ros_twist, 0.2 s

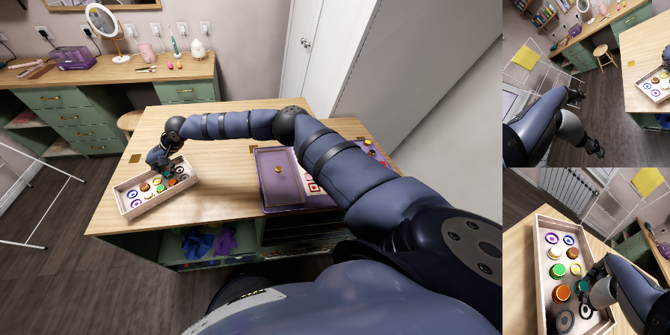R 586 119 31, 0 1 -100, 42 91 1, 9, tips 15 30 124, 15 63 125, 7 45 62, -11 43 56, -22 42 51. L 379 421 310, 1 0 -100, -97 -26 -1, 96, tips 15 12 123, 21 -106 124, 4 -106 125, -13 -107 122, -28 -104 102. Camera 119 -28 535, 58 -23 -78, -37 -93 0

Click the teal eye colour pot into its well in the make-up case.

right_twist: {linear: {x: 0.002, y: 0.003, z: 0.018}, angular: {x: 0.00, y: 0.00, z: 0.00}}
right_gripper: {position: 0.000}
right_thumb: {thumb_x: -0.002, thumb_y: -0.029, thumb_z: 0.010}
right_index: {index_x: -0.004, index_y: 0.030, index_z: 0.011}
right_middle: {middle_x: 0.000, middle_y: 0.000, middle_z: 0.000}
right_ring: {ring_x: 0.000, ring_y: 0.000, ring_z: 0.000}
right_little: {little_x: 0.000, little_y: 0.000, little_z: 0.000}
left_twist: {linear: {x: 0.000, y: 0.000, z: 0.000}, angular: {x: 0.00, y: 0.00, z: 0.00}}
left_gripper: {position: 0.096}
left_thumb: {thumb_x: 0.000, thumb_y: 0.000, thumb_z: 0.000}
left_index: {index_x: 0.000, index_y: 0.000, index_z: 0.000}
left_middle: {middle_x: 0.000, middle_y: 0.000, middle_z: 0.000}
left_ring: {ring_x: 0.000, ring_y: 0.000, ring_z: 0.000}
left_little: {little_x: 0.000, little_y: 0.000, little_z: 0.000}
